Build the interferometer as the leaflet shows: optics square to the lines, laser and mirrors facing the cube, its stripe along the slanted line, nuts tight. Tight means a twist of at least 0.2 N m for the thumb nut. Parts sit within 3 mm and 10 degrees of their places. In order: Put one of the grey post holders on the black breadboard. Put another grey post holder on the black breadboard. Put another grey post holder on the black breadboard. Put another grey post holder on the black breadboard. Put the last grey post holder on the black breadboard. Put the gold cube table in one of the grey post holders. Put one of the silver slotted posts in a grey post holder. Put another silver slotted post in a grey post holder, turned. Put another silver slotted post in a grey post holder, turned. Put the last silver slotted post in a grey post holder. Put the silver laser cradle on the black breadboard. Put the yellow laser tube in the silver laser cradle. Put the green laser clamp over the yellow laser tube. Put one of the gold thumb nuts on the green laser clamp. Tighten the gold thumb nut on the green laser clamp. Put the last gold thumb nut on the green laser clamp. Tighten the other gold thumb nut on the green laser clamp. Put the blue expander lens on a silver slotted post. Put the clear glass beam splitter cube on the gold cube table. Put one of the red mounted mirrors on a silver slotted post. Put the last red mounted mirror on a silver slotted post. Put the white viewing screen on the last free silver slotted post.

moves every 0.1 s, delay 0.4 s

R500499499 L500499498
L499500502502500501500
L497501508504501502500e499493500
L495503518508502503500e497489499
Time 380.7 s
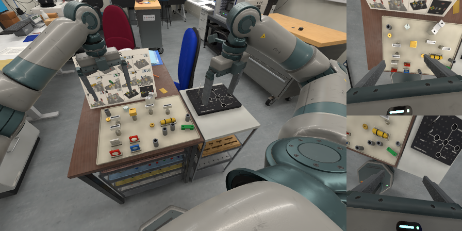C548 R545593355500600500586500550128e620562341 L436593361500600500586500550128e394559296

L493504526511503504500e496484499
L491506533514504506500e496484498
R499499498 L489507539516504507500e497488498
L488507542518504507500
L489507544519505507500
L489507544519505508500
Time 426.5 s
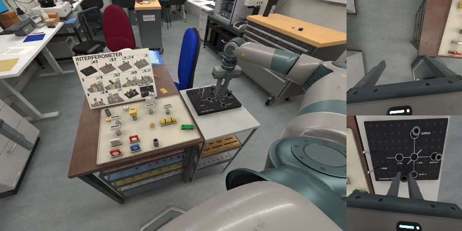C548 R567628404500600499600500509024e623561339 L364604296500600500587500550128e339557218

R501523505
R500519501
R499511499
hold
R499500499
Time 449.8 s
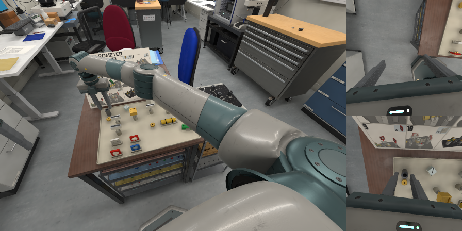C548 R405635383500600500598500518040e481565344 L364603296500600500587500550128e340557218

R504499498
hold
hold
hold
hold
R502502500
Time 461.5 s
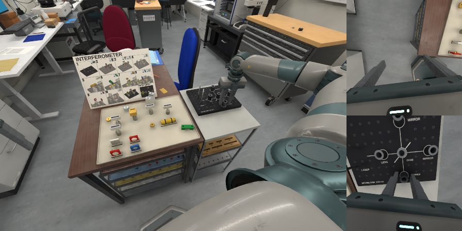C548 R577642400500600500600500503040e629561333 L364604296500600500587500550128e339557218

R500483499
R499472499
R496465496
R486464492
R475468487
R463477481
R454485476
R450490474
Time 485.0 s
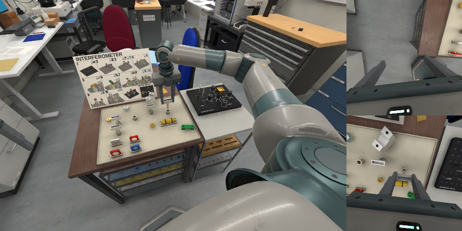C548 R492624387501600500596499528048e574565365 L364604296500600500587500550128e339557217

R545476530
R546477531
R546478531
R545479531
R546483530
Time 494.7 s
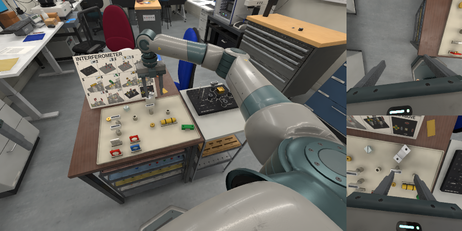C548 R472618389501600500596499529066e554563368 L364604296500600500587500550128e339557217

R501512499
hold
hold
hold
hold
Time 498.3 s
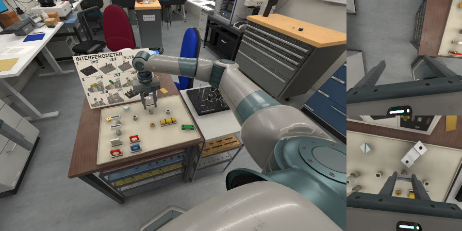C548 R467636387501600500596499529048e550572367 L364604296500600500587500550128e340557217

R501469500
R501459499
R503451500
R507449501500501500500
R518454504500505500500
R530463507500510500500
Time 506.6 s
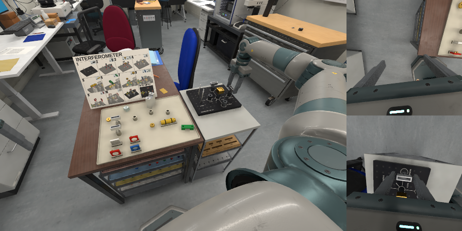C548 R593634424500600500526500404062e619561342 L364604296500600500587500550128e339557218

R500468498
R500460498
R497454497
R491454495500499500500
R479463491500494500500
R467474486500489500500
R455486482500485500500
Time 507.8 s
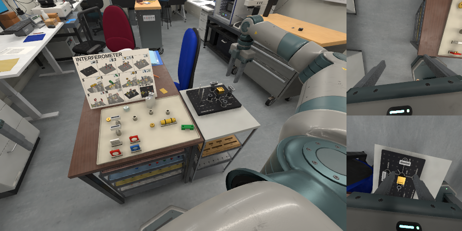C548 R580611419500600500538500408062e618556343 L364604296500600500587500550128e339557218

R445497478500483501500
R445498478500483501500
R446498478500484501500
R445498478500484500500
R445499478500484500500
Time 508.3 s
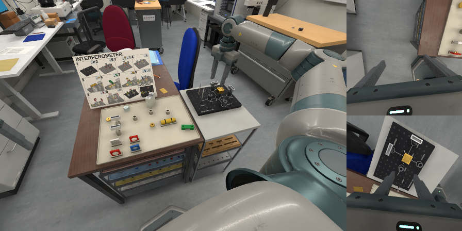C548 R557610410501600500560500420062e612556348 L364604296500600500587500550128e339557218

R444500479499485500500
R445502480499485500500
R445503480499486500500
R445503480500486501500
R445503480500486501500e461503516
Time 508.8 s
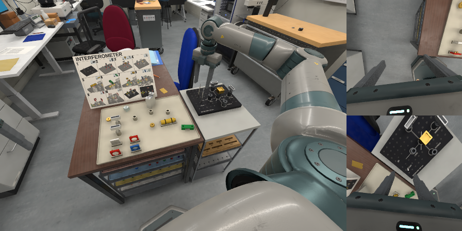C548 R533610401500600501577500437062e601557355 L364604296500600500587500550128e339557218

R445503480500486501500e460502515
R445503480500486500500e455502515
R445504480500486500500e452503514
R445504480500485500503
R445504480500485501500
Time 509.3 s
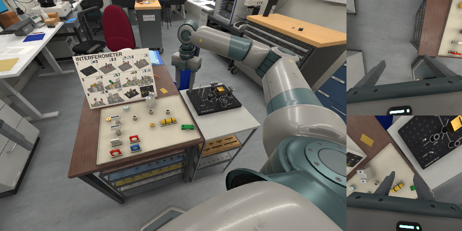C548 R512611394500600500588500452062e589559361 L364604296500600500587500550128e339557218

R445504480500486501500
R445504480500486501500
R444504480500486500500
R444503480501486500500
R445503480501486500500
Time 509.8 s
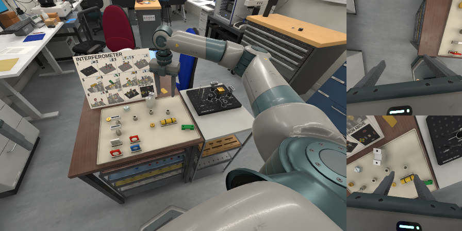C548 R488613386501600500596499473065e570560367 L364604296500600500587500550128e339557217

R445502480501486501500
R446502481500485501500
R446503481500486501500
R446504480500486501500
R446504480500486501500
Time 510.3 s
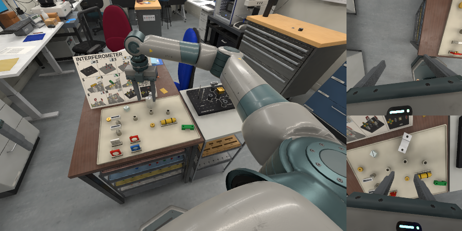C548 R461616377501600500600499495065e543561368 L364604296500600500587500550128e340557217

R447505481500486501500
R453509483501487501500
R462515486501489500500
R476522491
R488526495
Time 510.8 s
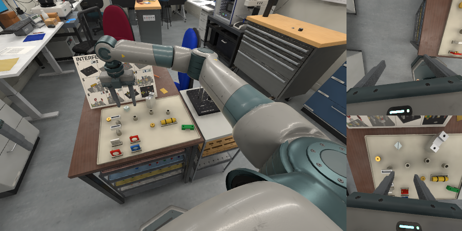C548 R440617369501600500599500515065e524561366 L364604296500600500587500550128e340557217

R497524498
R501520499
R502512499500500501500
hold
hold
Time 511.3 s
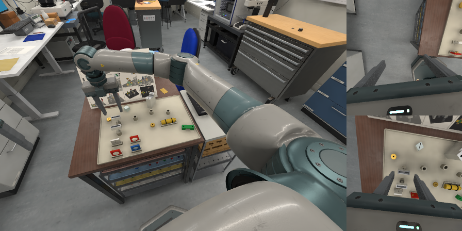C548 R425624364501600500596499528065e510564361 L364604296500600500587500550128e340557218

hold
hold
hold
R502500500
R503500501
hold
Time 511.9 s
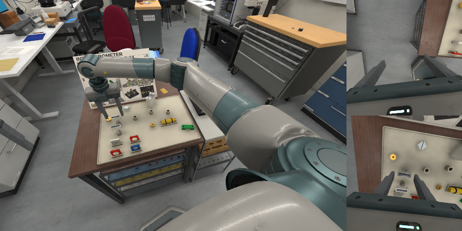C548 R425630364500600500596500528065e510567361 L364604296500600500587500550128e340557218

R502499500
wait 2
R501501500
R500504500
R500508501
R499511501
R500512500
R501511499
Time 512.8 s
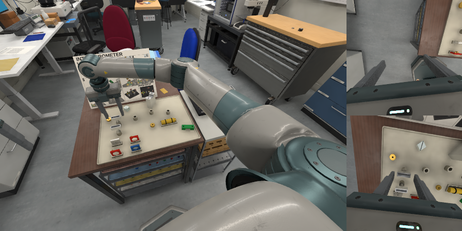C548 R425630364500600500596500528065e510567361 L364604296500600500587500550128e340557218

R501508499
R501506499
hold
hold
hold
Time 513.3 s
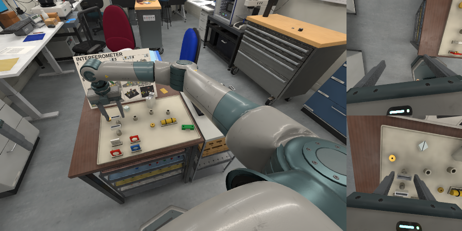C548 R424635365501600500596499528065e510569360 L364604296500600500587500550128e340557217

hold
R502499500500500500460
R502499500500500500460
R501499500500500500460
R501499500500500500490
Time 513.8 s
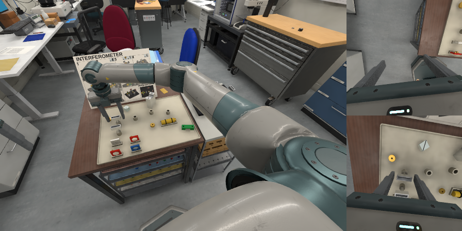C548 R424637365500600500596500528065e510570360 L364604296500600500587500550128e340557218

R501499500500500501490
R501499499500500501490
hold
hold
hold
hold
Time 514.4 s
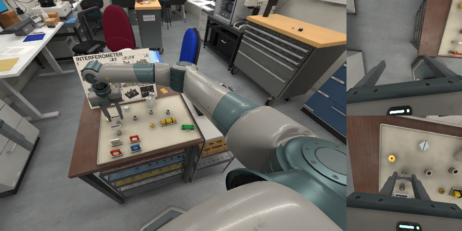C548 R424637365500600500596500528048e510571360 L364604296500600500587500550128e340557218

hold
R501491500
R501482500
R501469500
R502459500
R504452500
R509451502500501500500
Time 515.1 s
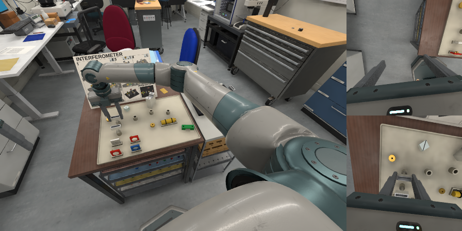C548 R424636365500600500596500528048e510570360 L364604296500600500587500550128e340557217

R520459506500506499500
R532469511500511500500
R544479516500516500500
R551485518499518500500
R555489518499519500500
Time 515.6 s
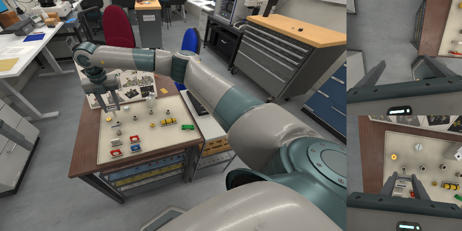C548 R426618365500600500596500528048e511561362 L364604296500600500587500550128e340557217

R556490518499519499500
R556491518500519499500e549493508
R555490519500519499500e550486506
R555490520500519500500
R555488521499519500500
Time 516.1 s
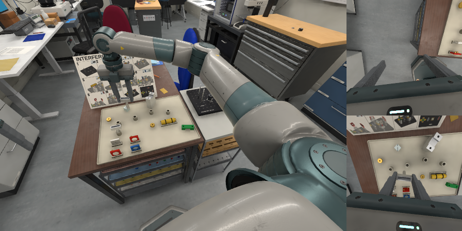C548 R445610372499600500600501504048e527557367 L364604296500600500587500550128e340557217

R556490520499519500500
R555489520500519500500
R555489519500519500500
R555489519500519500500
R555490519500519499500
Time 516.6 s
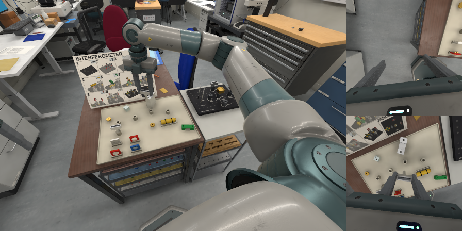C548 R470605382500600500596500473048e554552369 L364603296500600500587500550128e340557217

R555490519500519499500
R555490519500519499500
R555491520500519500500
R555492520500519500500e537496488
R555494520500518500500e536496487
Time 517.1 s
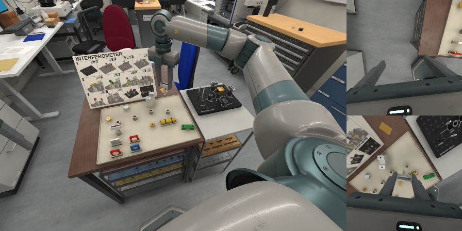C548 R491602389500600500586500449048e570551367 L364603296500600500587500550128e339557217

R555495519500518500500
R555498519500517500500
R555499519500517500500
R555499519500517499500
R555498519500517499500
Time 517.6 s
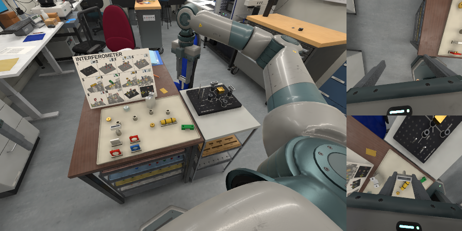C548 R515599398500600500569500427048e588550362 L364604296500600500587500550128e339557217

R554498519500518499500
R554499519501518500500
R552502518501517500500
R544511515501514500500
R534521511500510499500
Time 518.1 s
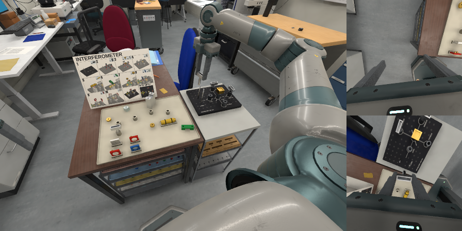C548 R540599408500600499545499411048e604551354 L364604296500600500587500550128e339557217

R520533506500506499500
R511541502
R504542500
R501537499e502509498
R500528499e501505499
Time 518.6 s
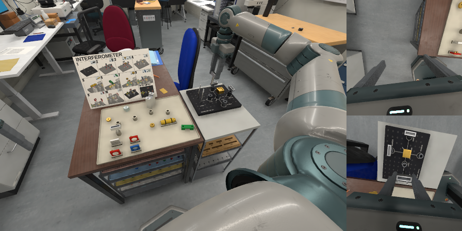C548 R557604414500600499528500404048e610552350 L364604296500600500587500550128e339557218

R500521499
R500512499
hold
hold
hold
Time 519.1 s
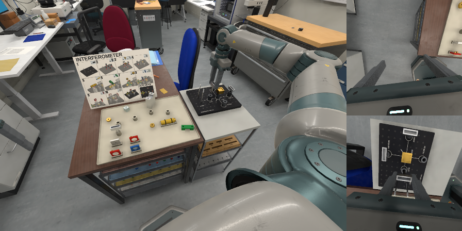C548 R559620415500600499526499404048e612557348 L364604296500600500587500550128e339557217

hold
hold
R499498499
R498498498
hold
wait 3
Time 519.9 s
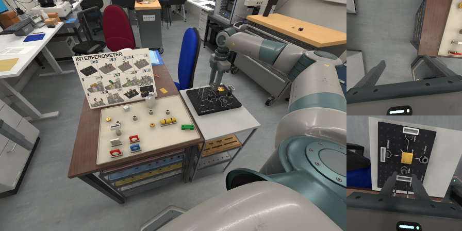C548 R559622415500600499526500404048e613557348 L364604296500600500587500550128e339557218

R500499499
R499500499
R499501499
R499503499
R500504499
R500505499
R500506499
R500506499
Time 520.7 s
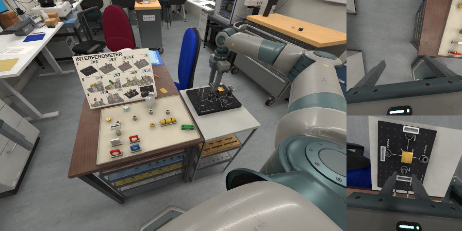C548 R558622414500600499526500404048e612557348 L364604296500600500587500550128e339557218

R500506499
R500506499
R499506499
R499506499
R500505499
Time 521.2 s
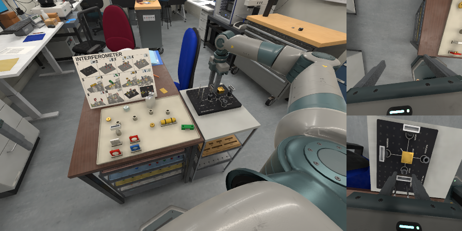C548 R558625415500600499526499404048e612558348 L364604296500600500587500550128e339557218

R500505499
R500505499
R500506499
R499506499
R499505499
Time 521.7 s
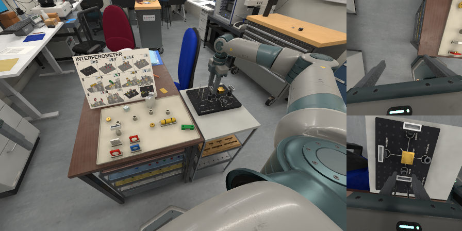C548 R558629415500600499526499404048e612559348 L364604296500600500587500550128e339557218

R499504499
R499504499
R499503499501500501500
R500502499
hold
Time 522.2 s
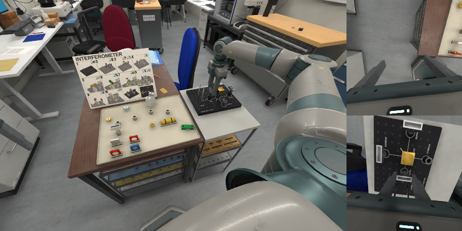C548 R558632415500600499526499404048e612560348 L364604296500600500587500550128e339557218

hold
R499499499500500500514
hold
hold
hold
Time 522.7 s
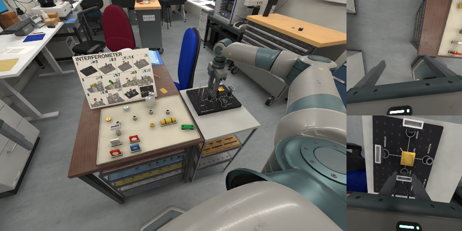C548 R558633415500600500526500404048e612560348 L364603296500600500587500550128e339557218

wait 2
R500491499
R500482500
R500469500
R501460499
R499452497
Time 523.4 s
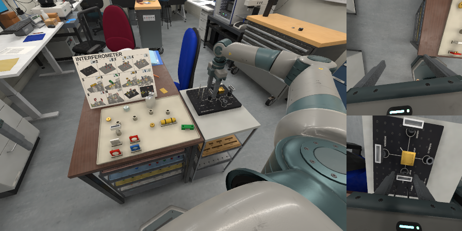C548 R558633415500600500526500404062e612560348 L364604296500600500587500550128e339557218

R496450495
R487457490500496500500
R476469485500492500500
R463483479500487500500
R454493475500485500500
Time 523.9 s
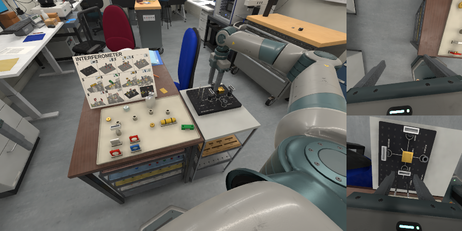C548 R558619414499600500526500404062e612557348 L364604296500600500587500550128e339557218

R450499472500484499500e481498513
R449501471500483500500
R448502471500483500500
R448502471499483500500
R448502471499482500500
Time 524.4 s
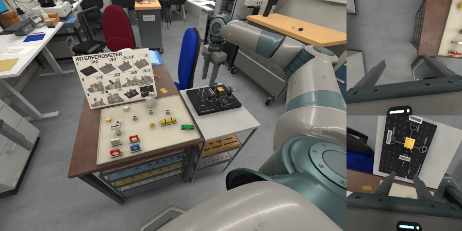C548 R545609407500600500540501409062e609554350 L364604296500600500587500550128e339557218

R448502472499481500500
R448503472500481500500
R448503473500481501500
R448503473500481501500
R448503473500481501503e458500515
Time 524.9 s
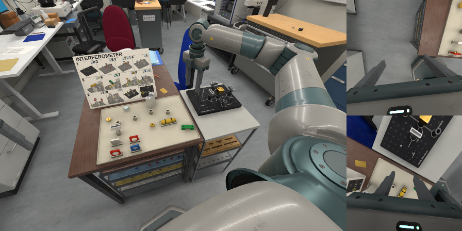C548 R522610395500600500563500422062e599554356 L364604296500600500587500550128e339557218

R448504473500481500500
R448504473500481500500
R448504473500481500500
R447504473500481501500
R447504473500481501500
